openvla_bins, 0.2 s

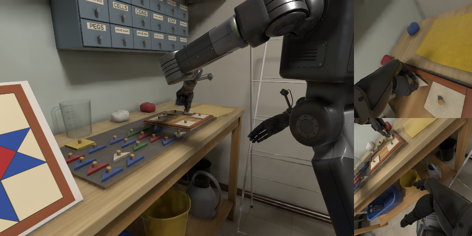R 359 73 913, -71 58 -40, -36 20 91, 96, tips 15 -12 123, 21 106 124, 4 106 125, -13 107 122, -28 104 102. L 56 -53 1138, 1 96 26, 35 24 -91, 0, tips 15 -36 124, 16 -60 125, 7 -43 69, -10 -41 61, -22 -40 55. Base. Camera 305, -1 -97 -26

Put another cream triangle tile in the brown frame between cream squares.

128 128 128 128 128 128 255 128 128 128 128 128 128 128 128 128 128 128 128 128 128 128 132 128 129 128 103 122 0 128 128 128 128 128 128 128 128 128 128 128 128 128 128 128 128 128 128
